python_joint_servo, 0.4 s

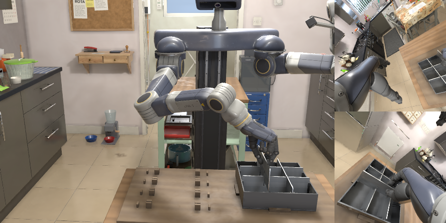R joints 15 73 -64 64 88 -70 -41, 578 32 118, 5 9 -99, 18 98 10, 0, tips 15 40 124, 23 52 126, 6 53 125, -10 42 56, -22 41 51. L joints 42 99 -50 75 68 -99 26, 581 260 349, 0 0 -100, -100 0 0, 96, tips 15 12 123, 21 -106 124, 4 -106 125, -13 -107 122, -28 -104 102. Torso joints 606. Camera 1533 -331 574, -95 7 -29, 8 100 -1
right.servo_j([0.268, 1.275, -1.111, 1.109, 1.531, -1.214, -0.713])
right.gripper.move(0.000)
right.move_thumb(0.015, 0.040, 0.124)
right.move_index(0.023, 0.052, 0.126)
right.move_middle(0.006, 0.053, 0.125)
right.move_ring(-0.010, 0.042, 0.056)
right.move_little(-0.022, 0.041, 0.051)
left.servo_j([0.739, 1.733, -0.874, 1.304, 1.193, -1.722, 0.461])
left.gripper.move(0.096)
left.move_thumb(0.015, 0.012, 0.123)
left.move_index(0.021, -0.106, 0.124)
left.move_middle(0.004, -0.106, 0.125)
left.move_ring(-0.013, -0.107, 0.122)
left.move_little(-0.028, -0.104, 0.102)
torso.move(0.606)

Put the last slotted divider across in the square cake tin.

right.servo_j([0.262, 1.262, -1.105, 1.085, 1.544, -1.224, -0.724])
right.move_thumb(0.018, 0.050, 0.121)
right.move_index(0.022, 0.046, 0.123)
right.move_middle(0.006, 0.048, 0.123)
right.move_ring(-0.010, 0.043, 0.056)
right.move_little(-0.022, 0.042, 0.051)
left.servo_j([0.739, 1.733, -0.873, 1.305, 1.194, -1.723, 0.461])
